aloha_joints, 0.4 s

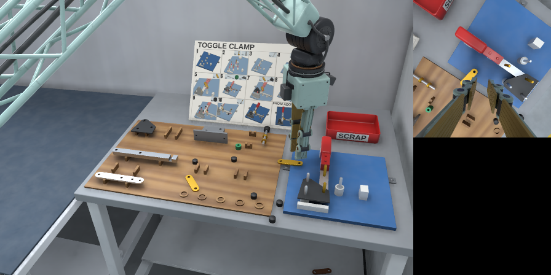R joints 72 53 79 0 49 25, 323 -878 96, 0 1 -100, -99 11 0, 29. Torso joints 154. Base. Camera -472 -406 744, 81 -20 -55, -28 -96 -6
[1.249, 0.924, 1.371, 0.001, 0.852, 0.432, 0.17, 0.154, 0.000, 0.000, 0.000]

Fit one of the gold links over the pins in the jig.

[1.210, 0.972, 1.338, 0.004, 0.830, 0.955, 0.17, 0.154, 0.000, 0.000, 0.000]
